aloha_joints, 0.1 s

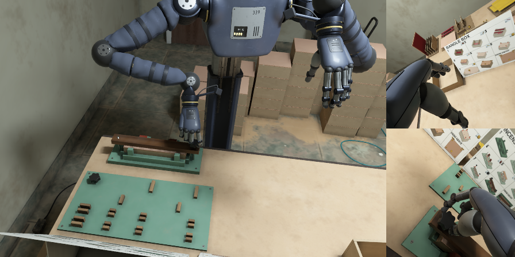R joints 41 65 -90 137 3 -75 93, 358 -220 106, 1 0 -100, 100 -9 1, 7, tips -3 31 125, 32 63 125, 6 44 71, -10 40 64, -21 40 57. L joints 77 14 -44 97 40 -115 51, 576 62 463, 0 0 -100, -100 0 0, 96, tips 15 12 123, 21 -106 124, 4 -106 125, -13 -107 122, -28 -104 102. Torso joints 793. Base. Camera 1207 -367 902, -75 13 -65, 14 99 3
[1.353, 0.243, -0.773, 1.692, 0.702, -2.009, 0.888, 1.00, 0.015, 0.012, 0.123, 0.021, -0.106, 0.124, 0.004, -0.106, 0.125, -0.013, -0.107, 0.122, -0.028, -0.104, 0.102, 0.715, 1.130, -1.568, 2.389, 0.060, -1.314, 1.622, 0.08, -0.003, 0.031, 0.125, 0.032, 0.063, 0.125, 0.006, 0.044, 0.071, -0.010, 0.040, 0.064, -0.021, 0.040, 0.057, 0.793, 0.000, 0.000, 0.000]

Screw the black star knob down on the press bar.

[1.353, 0.243, -0.773, 1.692, 0.702, -2.010, 0.888, 1.00, 0.015, 0.012, 0.123, 0.021, -0.106, 0.124, 0.004, -0.106, 0.125, -0.013, -0.107, 0.122, -0.028, -0.104, 0.102, 0.714, 1.130, -1.569, 2.389, 0.060, -1.314, 1.622, 0.00, 0.006, 0.035, 0.125, 0.027, 0.058, 0.123, 0.006, 0.044, 0.071, -0.010, 0.040, 0.064, -0.020, 0.040, 0.057, 0.793, 0.000, 0.000, 0.001]
